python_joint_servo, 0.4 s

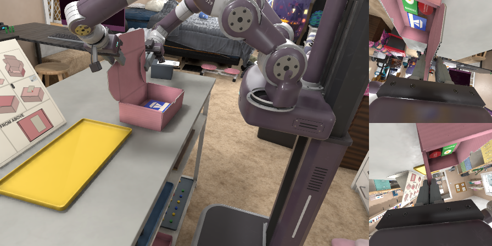R joints 10 49 29 55 -120 -79 53, 550 -79 949, -5 87 -50, -100 0 10, 7. L joints 12 53 -4 75 -130 -78 61, 561 122 1024, -2 -77 -64, 100 3 -7, 28. Torso joints 695. Base. Camera 127 912 1283, 20 -86 -47, -96 -28 10
right.servo_j([0.167, 0.858, 0.504, 0.957, -2.097, -1.370, 0.928])
right.gripper.move(0.007)
left.servo_j([0.206, 0.930, -0.073, 1.304, -2.273, -1.361, 1.064])
left.gripper.move(0.028)
torso.move(0.695)
base.move(0.000, 0.000, 0.000)

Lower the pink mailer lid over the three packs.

right.servo_j([0.167, 0.859, 0.504, 0.957, -2.095, -1.369, 0.928])
right.gripper.move(0.006)
left.servo_j([0.283, 0.969, -0.103, 1.202, -2.252, -1.407, 1.055])
left.gripper.move(0.027)
